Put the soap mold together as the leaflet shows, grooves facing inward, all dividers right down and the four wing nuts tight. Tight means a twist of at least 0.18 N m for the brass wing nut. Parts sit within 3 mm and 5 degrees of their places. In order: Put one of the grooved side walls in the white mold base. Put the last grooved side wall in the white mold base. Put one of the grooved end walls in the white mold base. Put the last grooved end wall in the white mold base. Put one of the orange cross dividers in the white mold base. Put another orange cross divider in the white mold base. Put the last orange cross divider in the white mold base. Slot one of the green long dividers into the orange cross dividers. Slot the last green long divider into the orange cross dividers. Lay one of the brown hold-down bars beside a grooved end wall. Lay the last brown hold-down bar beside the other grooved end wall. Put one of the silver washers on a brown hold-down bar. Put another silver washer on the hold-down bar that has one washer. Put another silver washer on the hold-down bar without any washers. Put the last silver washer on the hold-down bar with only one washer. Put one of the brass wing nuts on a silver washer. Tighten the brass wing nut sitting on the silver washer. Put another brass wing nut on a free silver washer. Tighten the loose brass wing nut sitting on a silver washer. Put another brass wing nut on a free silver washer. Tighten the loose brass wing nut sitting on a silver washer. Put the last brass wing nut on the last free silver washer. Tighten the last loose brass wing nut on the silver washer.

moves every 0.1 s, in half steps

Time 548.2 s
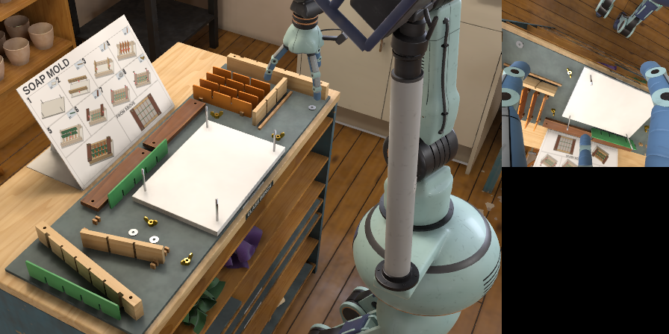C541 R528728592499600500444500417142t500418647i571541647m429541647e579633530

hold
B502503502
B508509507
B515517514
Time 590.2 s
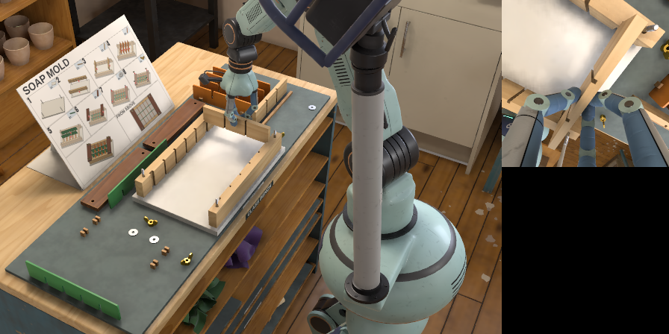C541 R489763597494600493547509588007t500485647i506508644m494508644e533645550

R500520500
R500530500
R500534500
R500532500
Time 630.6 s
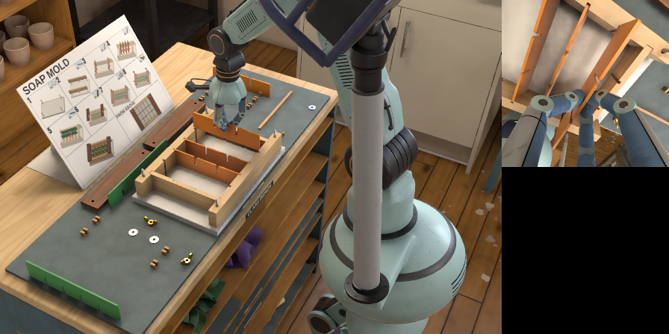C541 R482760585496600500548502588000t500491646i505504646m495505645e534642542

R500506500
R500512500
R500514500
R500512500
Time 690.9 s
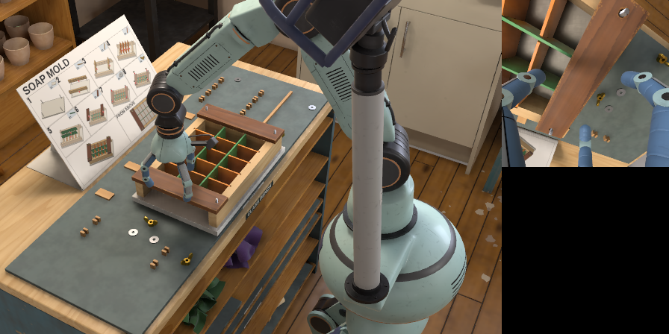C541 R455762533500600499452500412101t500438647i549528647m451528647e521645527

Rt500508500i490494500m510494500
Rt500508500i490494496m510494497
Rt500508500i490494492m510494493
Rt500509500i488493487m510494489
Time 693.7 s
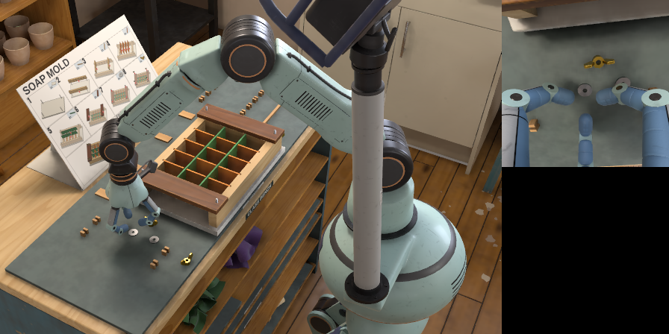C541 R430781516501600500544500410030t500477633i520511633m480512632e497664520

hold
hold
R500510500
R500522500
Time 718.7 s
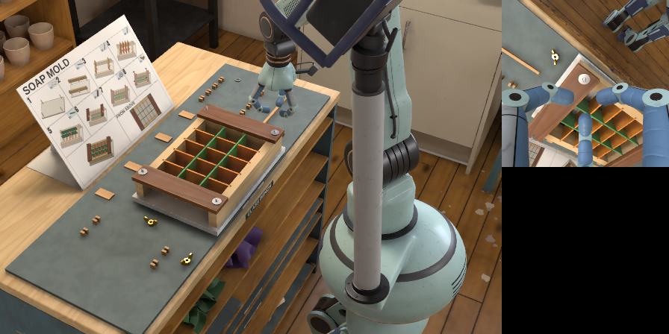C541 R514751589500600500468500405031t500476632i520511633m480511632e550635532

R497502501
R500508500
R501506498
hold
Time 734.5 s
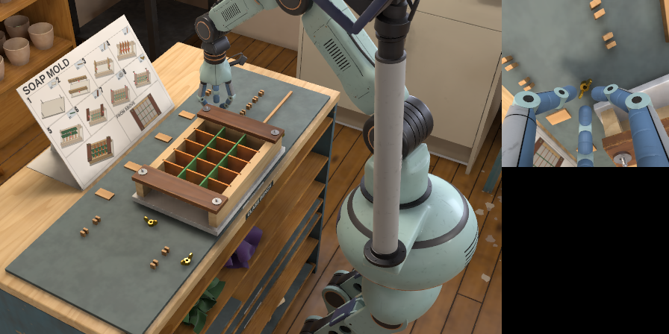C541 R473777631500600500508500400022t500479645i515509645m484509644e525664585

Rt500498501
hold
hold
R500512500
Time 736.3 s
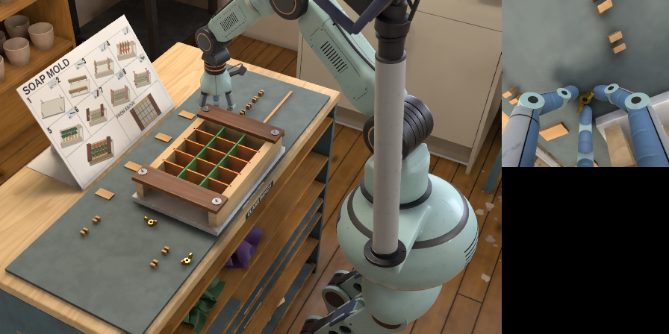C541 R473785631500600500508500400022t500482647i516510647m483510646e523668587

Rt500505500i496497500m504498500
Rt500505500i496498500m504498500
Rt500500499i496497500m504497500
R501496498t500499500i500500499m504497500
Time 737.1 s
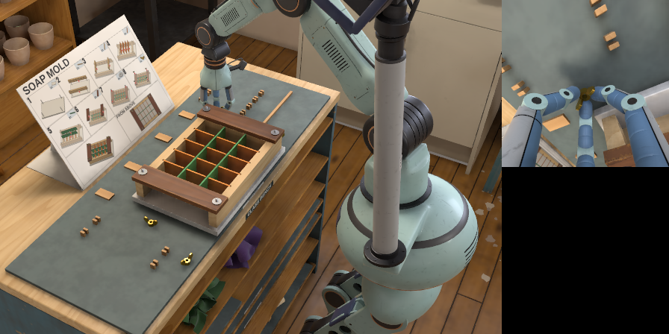C541 R473779631500600500508500400013t500484647i514508647m491506647e525665585

R500462500
R499476502
hold
Rm504498498
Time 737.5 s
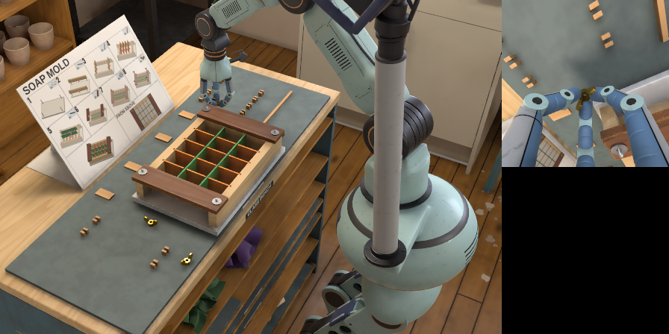C541 R473774631500600500508500400011t500485647i512508646m491505646e526663584

Rt500504498
R498496499
R499480497
R498460493501498498500
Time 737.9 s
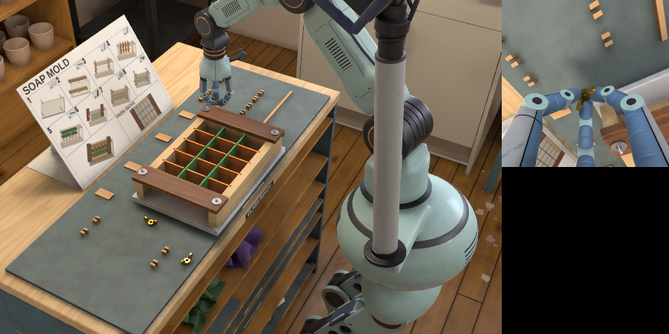C541 R473772631500600500508500400010t500485646i512508646m492506646e527662584

R492430476501492496500
R484410456503484492500
R480420438502476488500i495496498m504497498
R476450430500474487500t500504498i494496497m505497497
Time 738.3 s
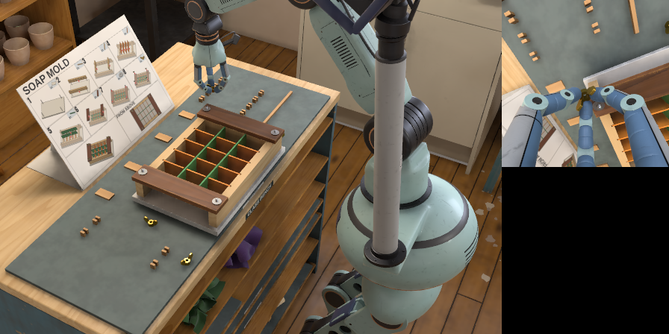C541 R470756622505600502519501402010t500485646i512508646m492506646e529655575

R478490441500478489500t500505498
R485524459501484492500i493496496m506497497
R493538478499492496500m505497497
R497532490
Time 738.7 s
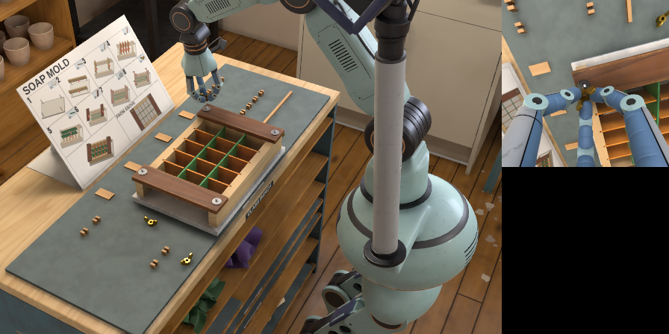C541 R467758613511599504531500405010t500485646i512508646m492505646e526656572

R501520498i494495497
R500512500500500500500
R500506500
hold
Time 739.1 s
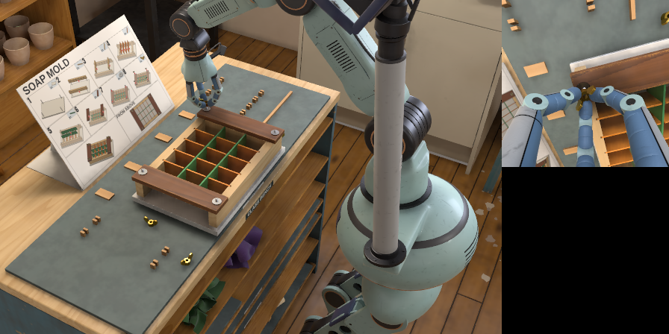C541 R467761612511599503531500405010t500485646i512508646m492505646e525657572

hold
R500502500500500494500
R498502499502500488500
R498504499
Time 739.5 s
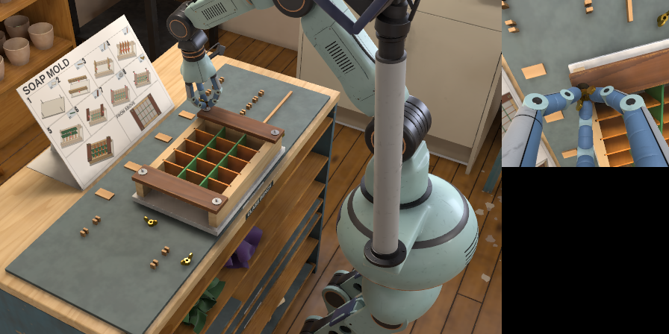C541 R467761612516599504531499405010t500485646i512508646m492505646e523659573

R498508499
R500510500
R500508500
hold
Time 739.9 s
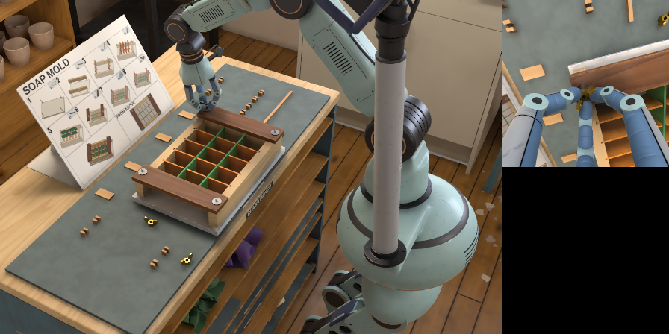C541 R467763612516599504531499405010t500485646i512507646m492505646e522660573

Rm504498498
Ri494496497m503498499
R500500500t500504498i495497497m502499499
Rt500503499i497497498m502499499
Rt500501499i499499499m501500499
Rt500499500i501500500m499500500
Rt500497500i503501500m497501500
Rt500495500i504502500m496502500
Rt500484500i515508500m483510500
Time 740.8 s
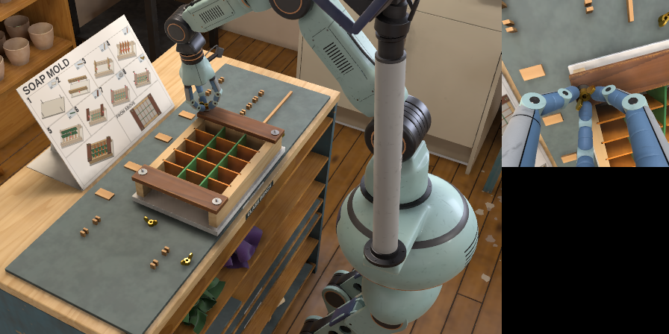C541 R466763612516599504531499405016t500482647i515509646m489506646e522660573

Rt500487500i513507500
Rm487507501
hold
hold
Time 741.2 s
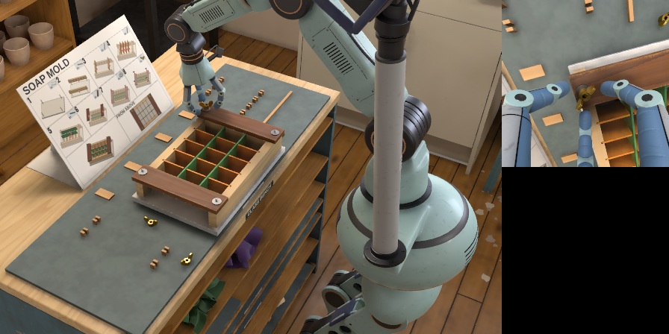C541 R467763612516599504531499405046t500469647i527516646m473515647e522660573

Rm499501500
R506494496497500508500
R513490492496500518500
R516490491496500522500
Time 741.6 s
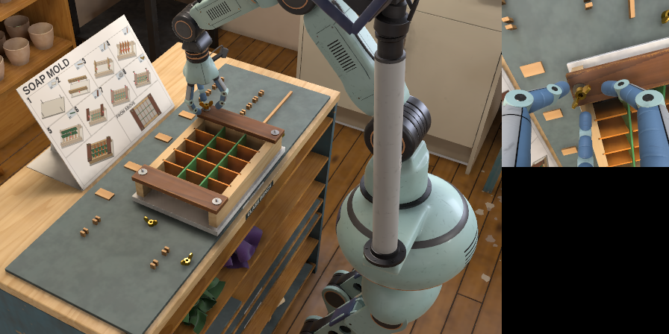C541 R468762611510599503531499405047t500469647i528516646m473516647e525656572

R516494491495500521500
R524498493
R530500494499500504500
R527500482
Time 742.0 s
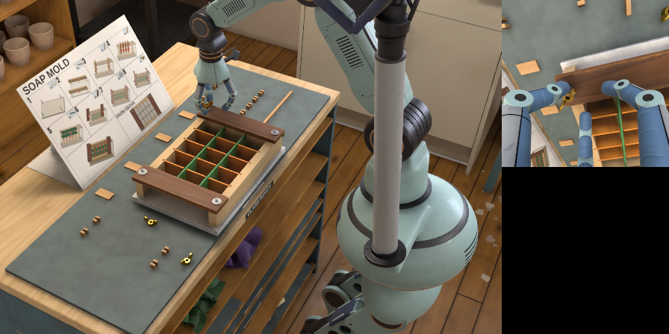C541 R473762609500600501531501405047t500469647i528516646m473516647e532651570

R519500471
R504498465
R489500466
R475500474t500503499
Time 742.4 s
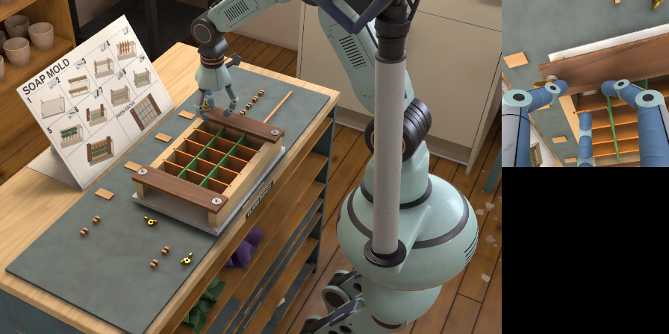C541 R473762602500600501531501405049t500466647i528516646m473516647e534649567

R467500484t500504499
R464500500
R467502516
R479502529
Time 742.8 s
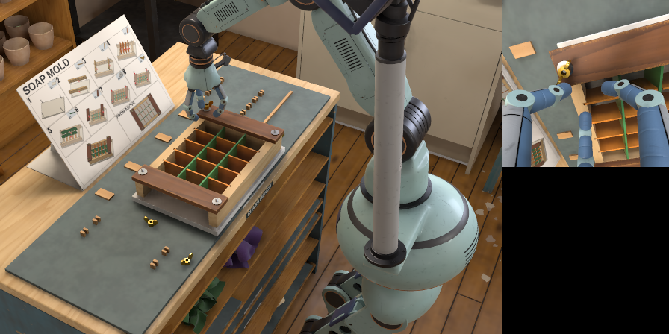C541 R466762603501600501531500405045t500472646i528516646m473516647e530652568

R491502537t500497501
R508502537t500496501
R522502529t500495501
R533500516t500495501
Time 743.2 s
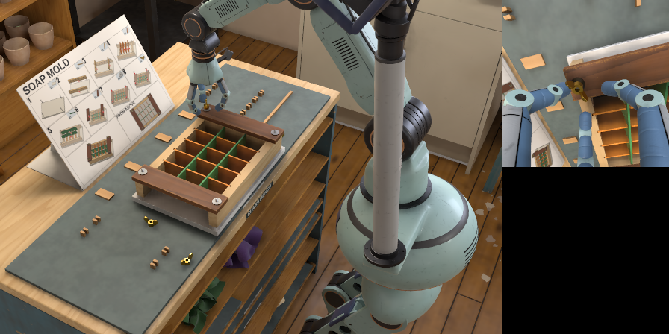C541 R468762610500600501532500405047t500469646i528516646m473516647e529653571

R537500503t500496501
R532500486t500498501
R524500473
R510498465t500502500
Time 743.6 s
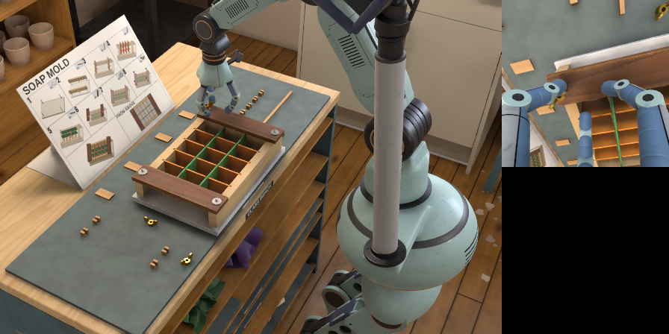C541 R475762606500600501532501405050t500464648i528516646m473516647e534649569

R496500465
R481500470t500505499
R469500481
R463500496t500505498
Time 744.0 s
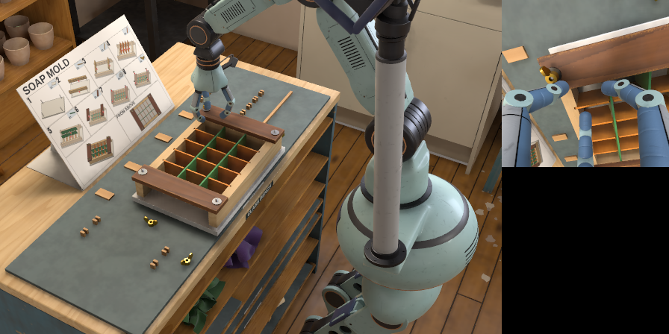C541 R470762601500600501531501405047t500469647i528516646m473516647e532649567

R464502511t500503499
R474502525
R486502533t500498500
R502502537t500496501
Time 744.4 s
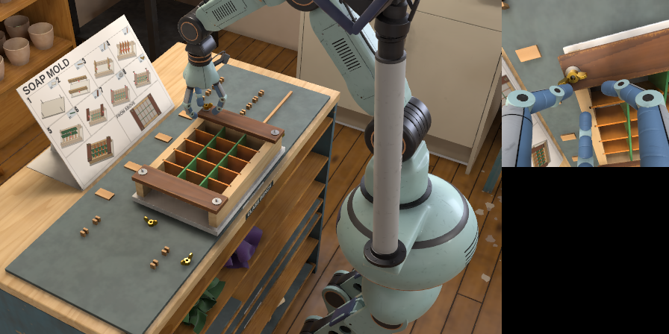C541 R466762605501600501531500405044t500473645i528516646m473516647e529653569

R516500533
R529500521t500494502
R535500508
R535500491t500497501
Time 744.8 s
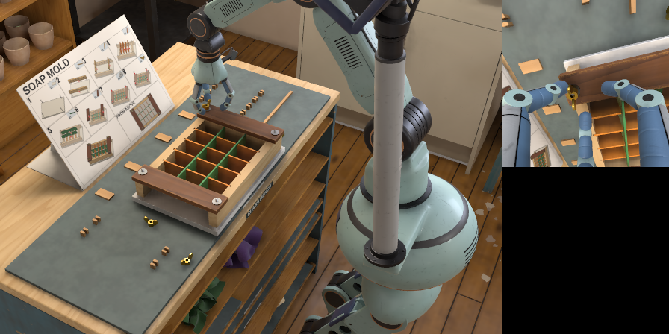C541 R472762610500600501532501405049t500466647i528516646m473516647e531652571

R529500478
R516500467
R502500465t500502499
R486502468t500504499
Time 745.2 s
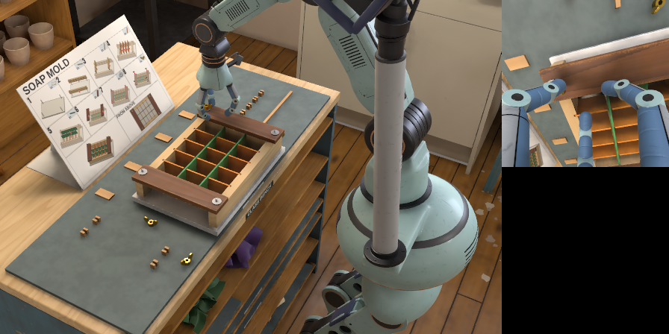C541 R474762603500600501531501405050t500463648i528516646m473516647e534649568

R473500476t500506499
R465500490t500506499
R463500504t500504499
R470502519
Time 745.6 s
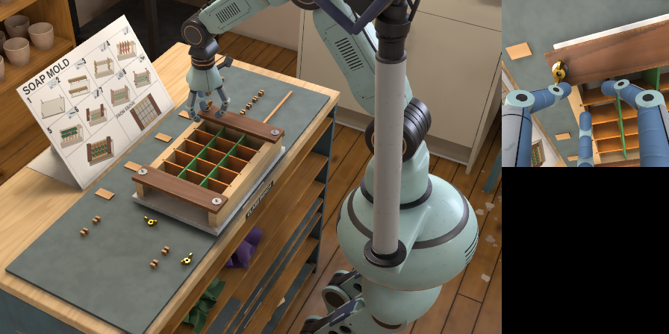C541 R467762602500600501531501405045t500472646i528516646m473516647e530651567

R481502531
R496502537t500497501
R509500535t500496501
R525502526t500495501
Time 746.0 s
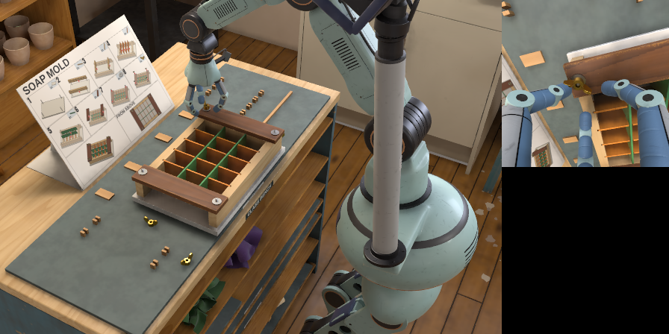C541 R467762609500600501532500405045t500471646i528516646m473516647e529653571

R534502512t500495501
R537500496t500496501
R533498484t500498501
R521500471
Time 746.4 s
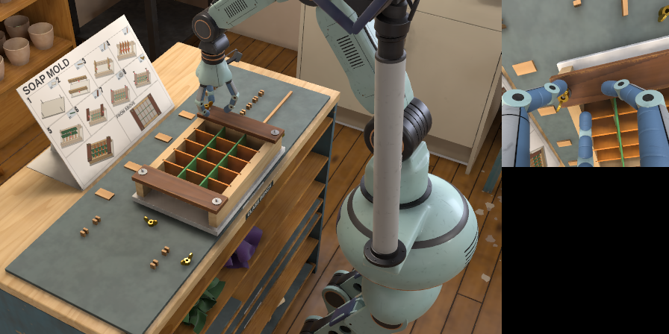C541 R474762608500600501532501405050t500464648i528516646m473516647e533650570

R506500464t500502500
R490500467t500504499
R478500473t500505499
R467500484t500506499
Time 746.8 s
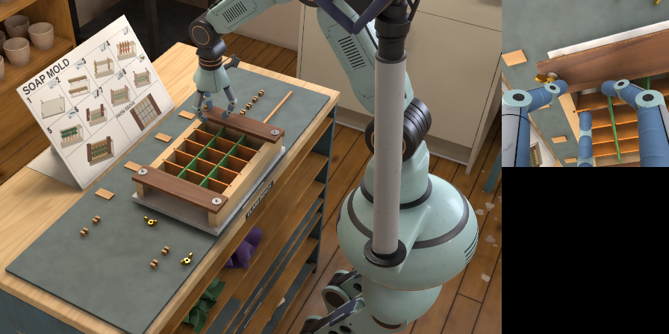C541 R473762602500600501531501405049t500465647i528516646m473516647e533649567

R463500497t500505499
R468502514
R476502527
R490502535t500497500
